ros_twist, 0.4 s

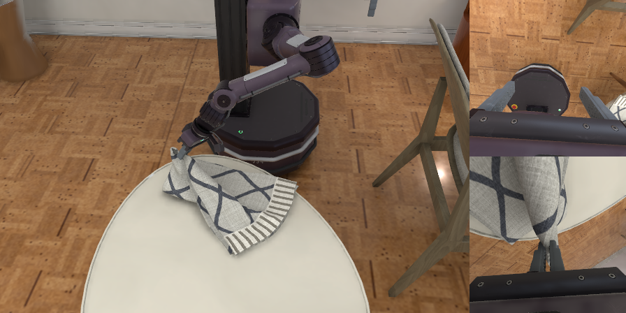R -230 -545 476, -55 -6 -84, -45 -82 35, 6. L 372 -49 765, 0 0 -100, 0 -100 0, 110. Camera 86 -1522 1489, -10 69 -71, 99 11 -3

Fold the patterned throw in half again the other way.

right_twist: {linear: {x: 0.023, y: 0.147, z: -0.115}, angular: {x: -0.33, y: 0.04, z: -0.62}}
right_gripper: {position: 0.004}
left_twist: {linear: {x: 0.000, y: 0.000, z: 0.000}, angular: {x: 0.00, y: 0.00, z: 0.00}}
left_gripper: {position: 0.110}
